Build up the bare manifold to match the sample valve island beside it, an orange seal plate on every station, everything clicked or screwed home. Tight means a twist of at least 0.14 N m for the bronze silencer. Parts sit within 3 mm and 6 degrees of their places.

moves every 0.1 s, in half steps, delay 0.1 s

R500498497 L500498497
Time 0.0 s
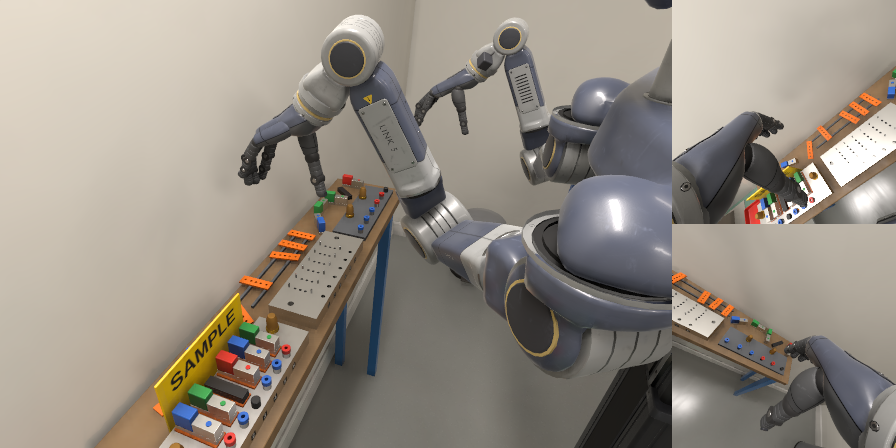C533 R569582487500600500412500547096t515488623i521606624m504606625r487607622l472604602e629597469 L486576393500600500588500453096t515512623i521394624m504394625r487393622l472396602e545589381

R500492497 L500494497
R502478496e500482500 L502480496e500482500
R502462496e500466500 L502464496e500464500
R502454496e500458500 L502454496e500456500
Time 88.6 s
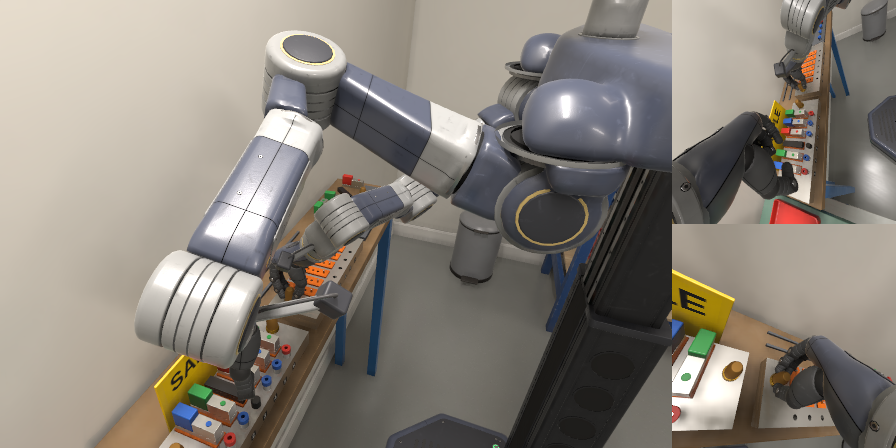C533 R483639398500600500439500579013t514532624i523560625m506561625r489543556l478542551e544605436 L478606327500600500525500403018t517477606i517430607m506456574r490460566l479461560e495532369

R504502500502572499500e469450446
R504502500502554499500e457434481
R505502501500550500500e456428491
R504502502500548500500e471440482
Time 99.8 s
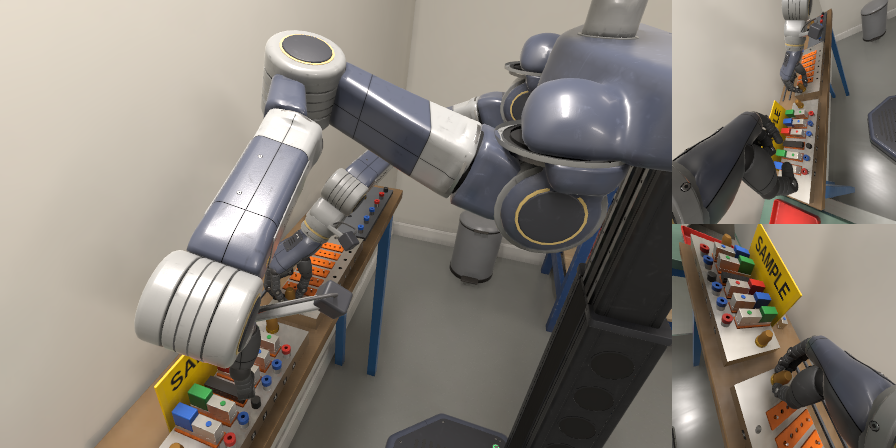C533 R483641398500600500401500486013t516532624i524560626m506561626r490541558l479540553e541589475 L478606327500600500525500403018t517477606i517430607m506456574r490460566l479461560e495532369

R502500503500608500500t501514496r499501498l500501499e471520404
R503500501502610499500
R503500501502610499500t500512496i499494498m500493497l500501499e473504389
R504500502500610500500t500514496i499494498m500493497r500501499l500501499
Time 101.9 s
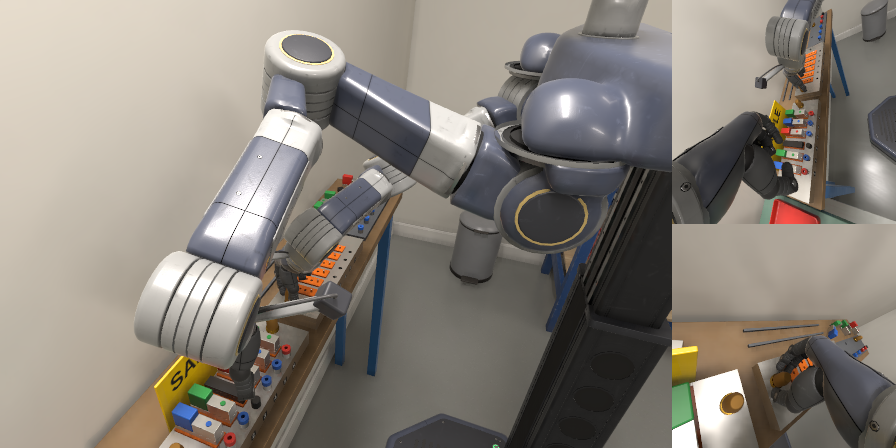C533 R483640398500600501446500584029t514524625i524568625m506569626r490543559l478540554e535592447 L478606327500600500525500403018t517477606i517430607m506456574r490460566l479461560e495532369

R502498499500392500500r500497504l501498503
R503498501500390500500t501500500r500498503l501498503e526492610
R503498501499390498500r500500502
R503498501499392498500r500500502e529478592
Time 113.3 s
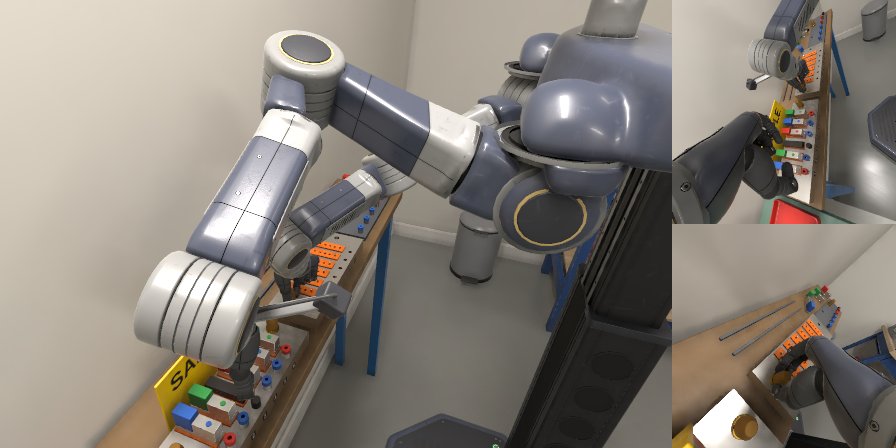C533 R483641398500600500505500600016t516529625i524561625m506560625r490543556l478541551e532586430 L478606327500600500525500403018t517477606i517430607m506456574r490460566l479461560e495532369

R500498504500416500500t500497500i500504500m500505500
R504500502500396500500t500495499i500506500m500506500r500499502l500499502e502514593
R504500500500390500500t499496499m500505500r500500504l501498505
R504500500500390500500t499498500r500499504l500499504e509496605
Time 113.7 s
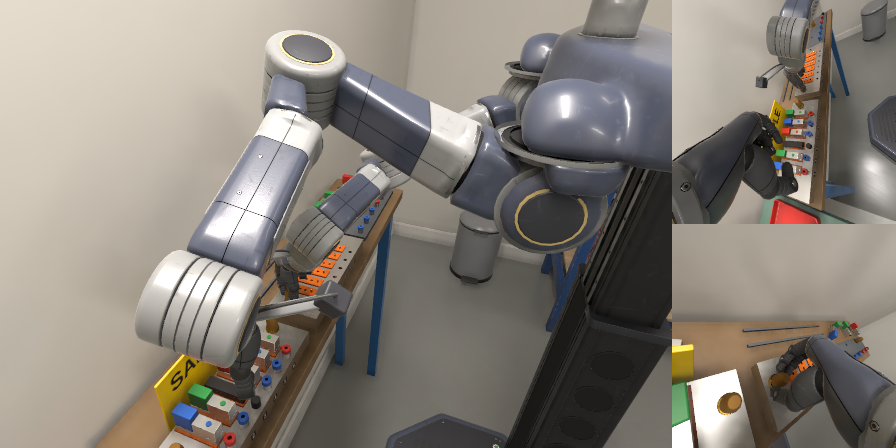C533 R483640399500600500444500583026t516525624i524567625m506567625r490542557l478541552e533588449 L478606327500600500525500403018t517477606i517430607m506456574r490460566l479461560e495532369

R503500501500392500500r500497504
R503498501500392500500i500501501m501501501r500498504l500500502e523484604
R502498499500390500500r500499505
R503498501497392499500e530474589
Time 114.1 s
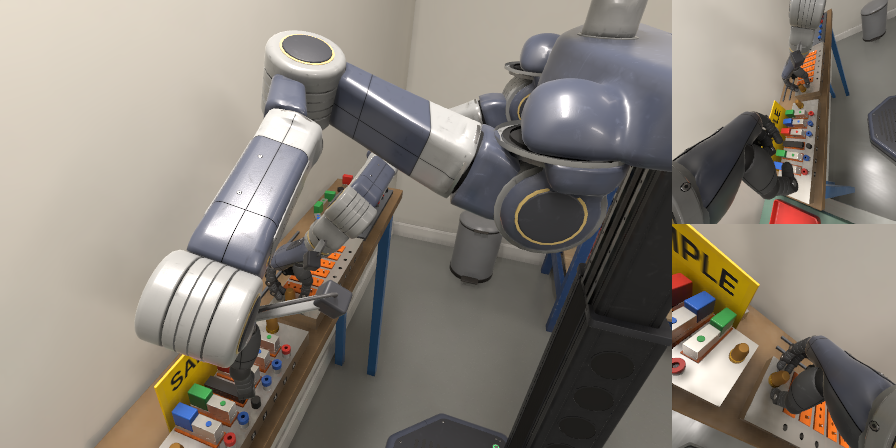C533 R483641398500600501401500514030t515524624i524569625m506569625r490540563l478540556e537585471 L478606327500600500525500403018t517477606i517430607m506456574r490460566l479461560e495532369

R503498501497396499500l501500502e519454574
R501498502497410499500e508444551
R498496504498426501500
R497496502498436501500l500500501
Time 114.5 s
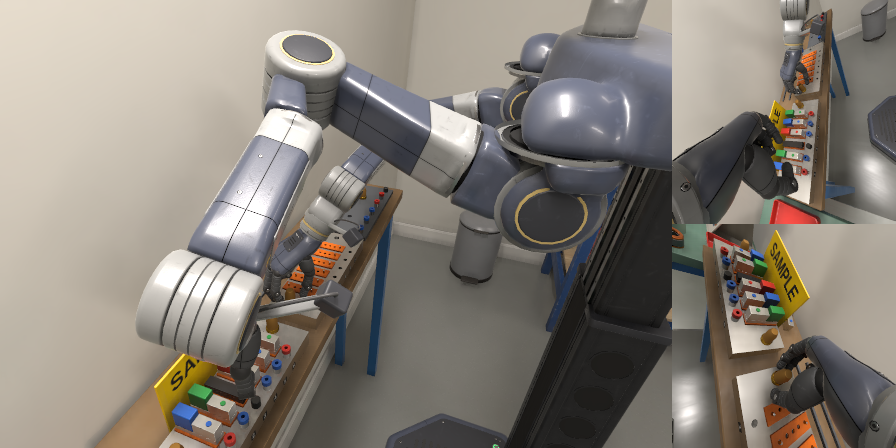C533 R484641399500600501417501444030t515524625i524569626m507570626r490540566l479540558e540575483 L478606327500600500525500403018t517477606i517430607m506456574r490460566l479461560e495532369

R498498501497438499500
R498496501499438498500
R498496501500438500500l500499501
R502498499498436501500
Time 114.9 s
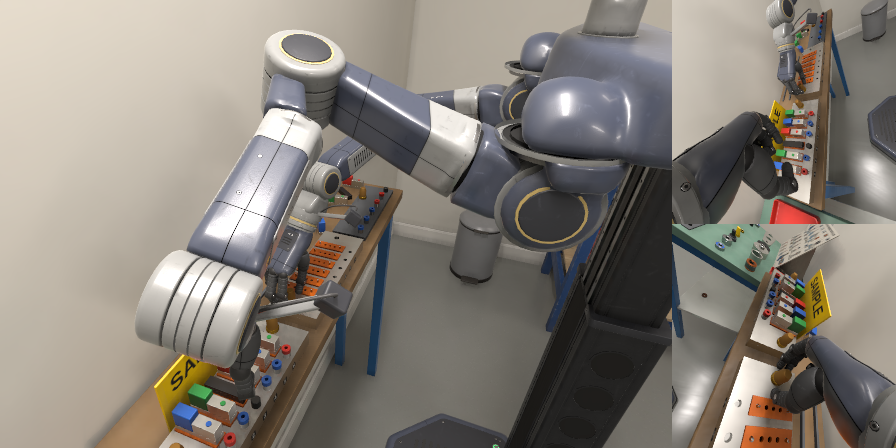C533 R483641399500600501452501412030t515524625i524569626m507570626r490540566l478540559e540576482 L478606327500600500525500403018t517477606i517430607m506456574r490460566l479461560e495532369

R502498499498426501500
R502498499500414500500
R503498498500428500500
R503498498498466501500
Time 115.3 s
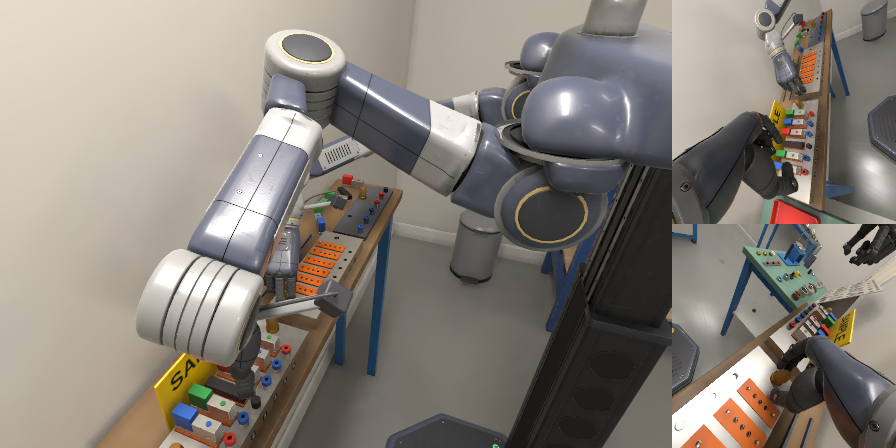C533 R483640399500600500507500400030t515524625i524569626m507569626r490540566l478539560e535580472 L478606327500600500525500403018t517477606i517430607m506456574r490460566l479461560e495532369

hold
hold
hold
hold
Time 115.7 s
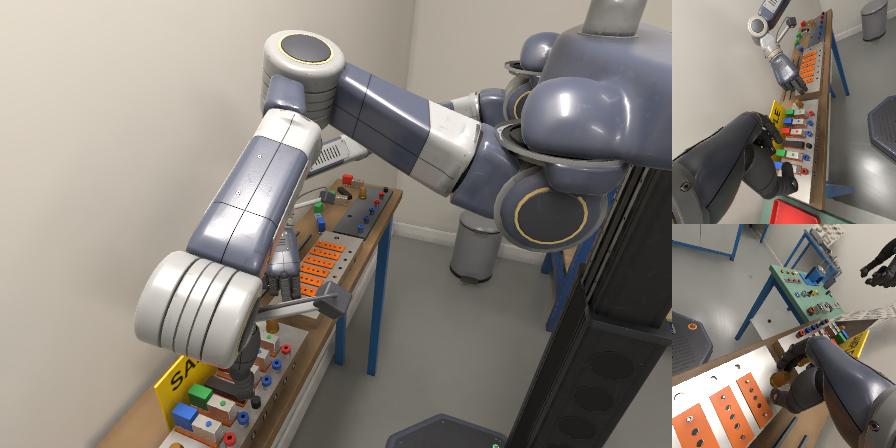C533 R483640398500600500515500401030t515524625i524569626m507569626r490540566l478539560e535580471 L478606327500600500525500403018t517477606i517430607m506456574r490460566l479461560e495532369

hold
R501500502
hold
hold
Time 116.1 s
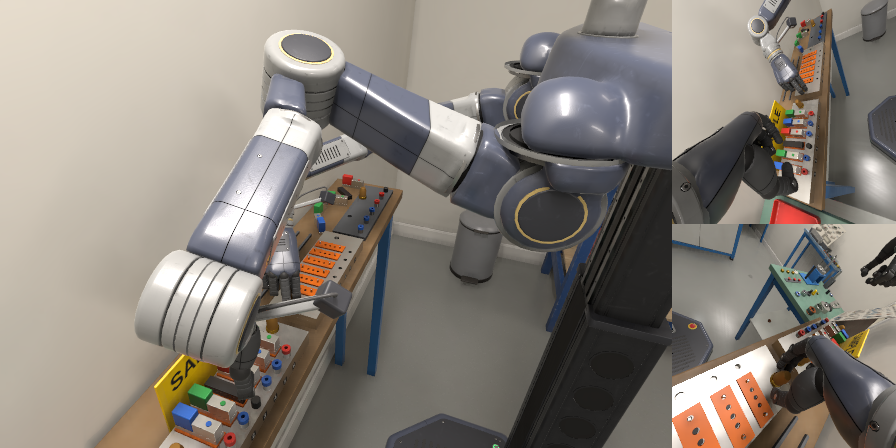C533 R483641399500600500515500401030t515524625i524569626m507569626r490540566l478539560e535580471 L478606327500600500525500403018t517477606i517430607m506456574r490460566l479461560e495532369

hold
R503500501t500506500i500493500m500494500
R503502501
R504502500i500493500m500494500
R504502500t500505500i500493500m500494500
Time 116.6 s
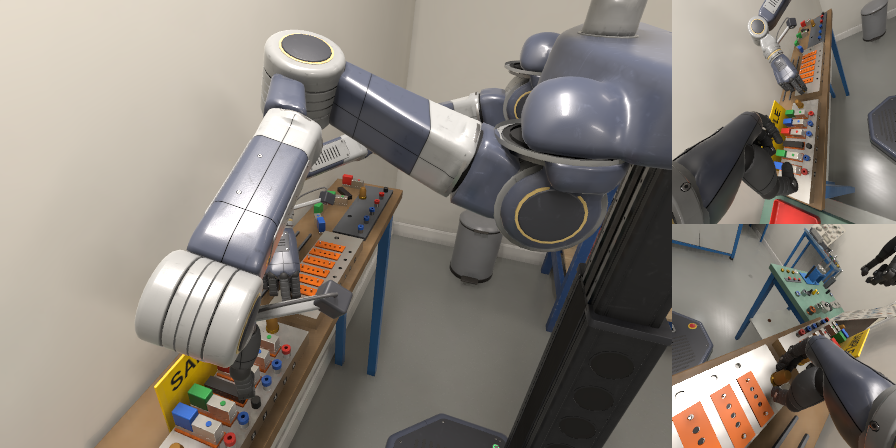C533 R483641398500600500515500401020t515529625i524564626m507564626r490540566l478539560e535580471 L478606327500600500525500403018t517477606i517430607m506456574r490460566l479461560e495532369

Rt500504500i500499500m500494500
R504502502500506500500t500505500i500500499m500499499
R504502502502538499500t500505498i499495498m499497498
R504502502502572499500t501510496i499491497m499495497r500500497l501501498e526496554
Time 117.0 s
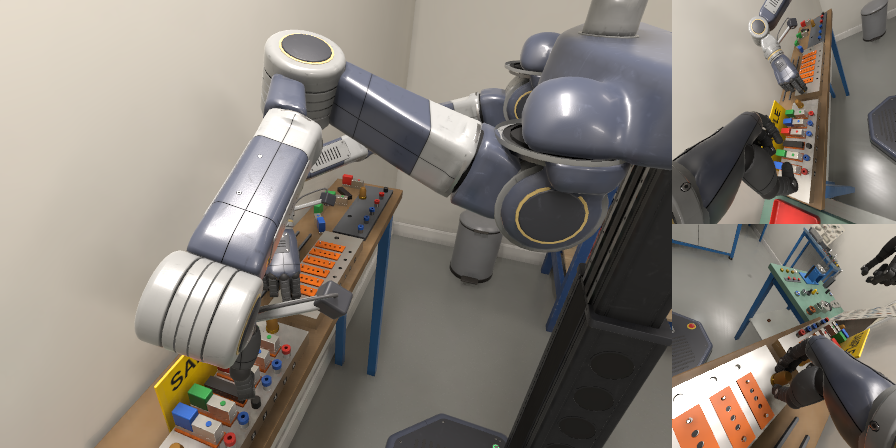C533 R483641398500600501503501400015t514531625i524561626m507562626r490540566l478539560e537581474 L478606327500600500525500403018t517477606i517430607m506456574r490460566l479461560e495532369

R504502502501582502500t502514495i498489497m499491497
R502500503499574503500t503514496i498491498m500492497r500500497l501501497
R502500503498566501500r500500497
R502502503500564500500l501500498
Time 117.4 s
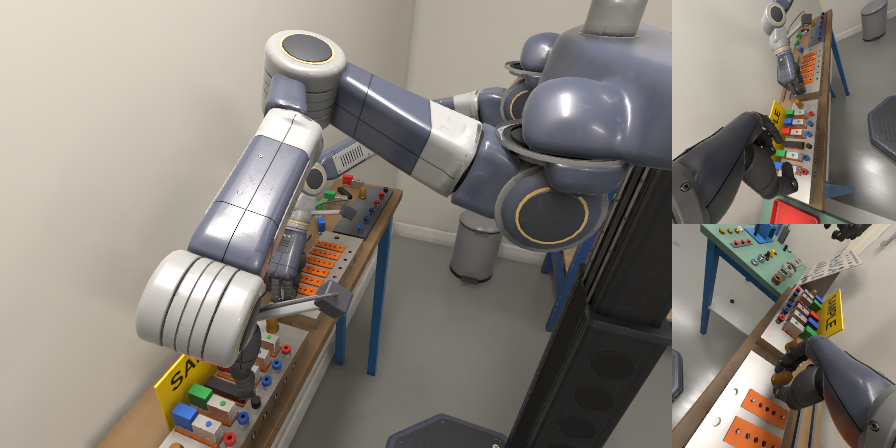C533 R483641398500600500454500411014t514532624i524560626m506561625r490540563l479540557e540577483 L478606327500600500525500403018t517477606i517430607m506456574r490460566l479461560e495532369

R502502503500566500500r500500497l500500498
R504502502500566500500
R504502502502568499500r500501497l500500498
R504502502502580499500
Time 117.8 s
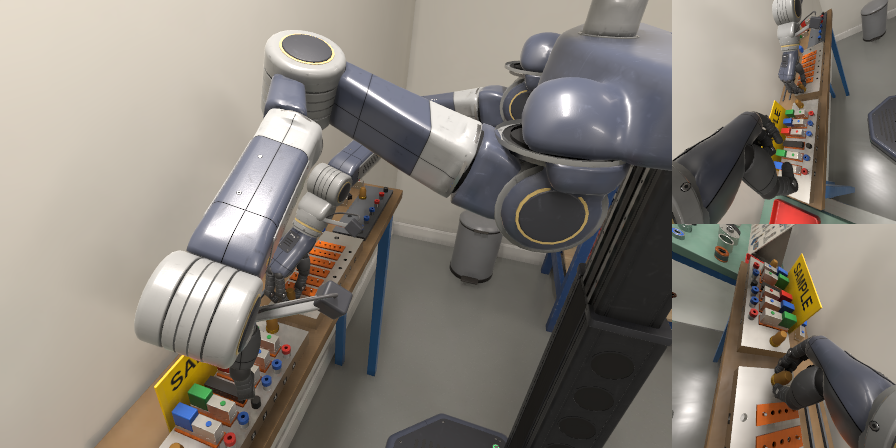C533 R483641398500600500418500443014t515532624i524560626m506561625r490540560l479540555e540578482 L478606327500600500525500403018t517477606i517430607m506456574r490460566l479461560e495532369

R502502503500592500500r500501498l500501498
R502500503501600502500e477534428
R502500503502606499500r500501498l500501498
R502500503502608499500e472520399
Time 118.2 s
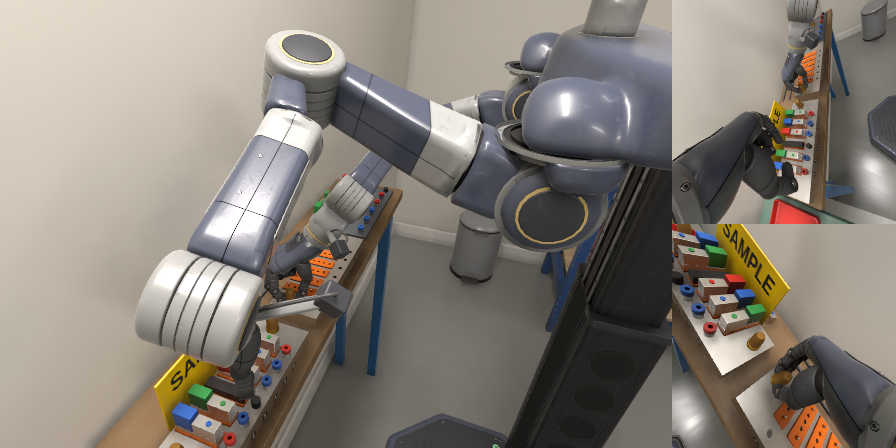C533 R483641398500600499400500510014t515531624i524559626m507561625r490541557l478541552e536586468 L478606327500600500525500403018t517477606i517430607m506456574r490460566l479461560e495532369

R504500502502608499500
R504500502502608499500t502515495r499501499l500501499e482508393
R503500505500606500500
R505500504500606500500
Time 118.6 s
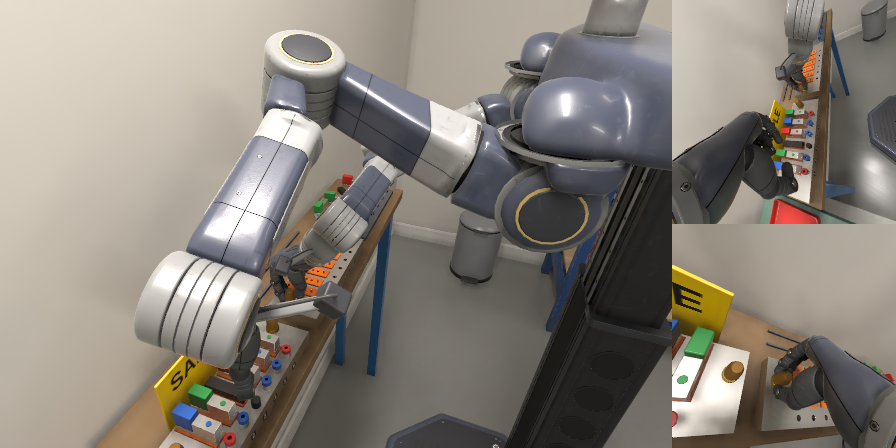C533 R482641398500600500440500580013t511531624i524558626m507561625r490542556l478542551e532588445 L478607327500600500525500403018t517477606i517430607m506456574r490460566l479461560e495532369

R506500503502602499500t508515496i499495498r500501500e498484404
R505500501502564499500t511513497m499496498
R503500501500524500500t512514497i499494498
Rt512515496i498492497m500496499
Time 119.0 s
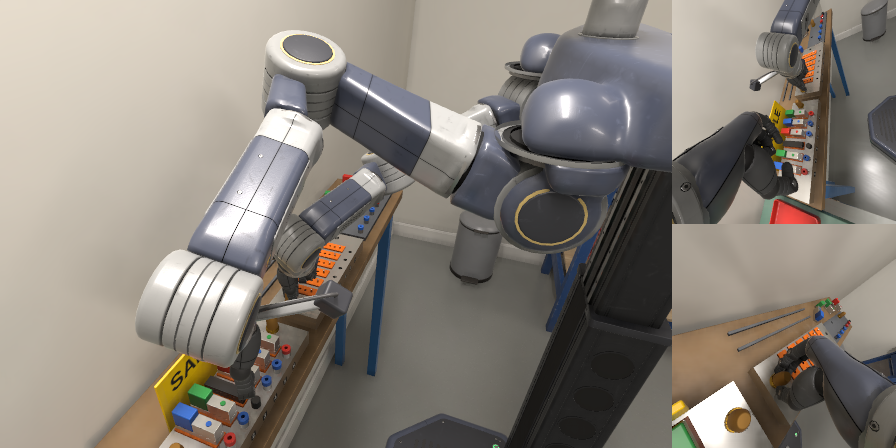C533 R483641398500600501494499600012t510532624i524559626m506559624r490543556l478542551e532586432 L478606327500600500525500403018t517477606i517430607m506456574r490460566l479461560e495532369

R504498502500500500500t511514496i498491497
Rt512514496m500497499
R501500502
hold
